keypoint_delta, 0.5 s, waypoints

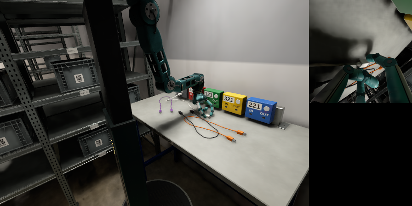R 284 471 866, 24 77 -59, 30 -64 -71, 38, tips 0 30 106, 22 13 152, -22 13 152. Base. Camera 479, -4 38 93, 99 10 0

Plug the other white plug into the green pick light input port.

R500500501508482478491518519i476487488m523487489 B500500500
